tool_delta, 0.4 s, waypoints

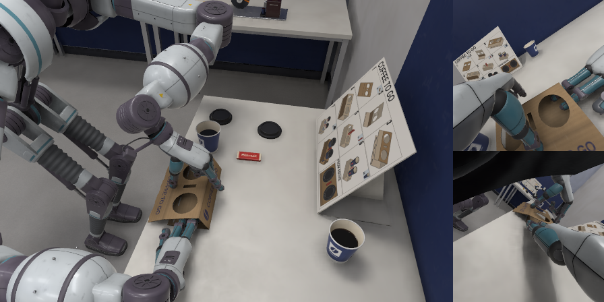R -104 764 373, 16 97 20, 16 -23 96, 37, tips 72 128 92, 39 180 116, 6 191 122. L -81 673 569, 7 100 0, -99 7 12, 78, tips 20 9 153, 21 -124 155, 8 -55 92. Camera 1521, 0 69 72, 100 0 0

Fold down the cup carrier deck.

R500499503506498499482t500500500i497489512m501490512 L500501471487501501505t503502500i500494498m500501500
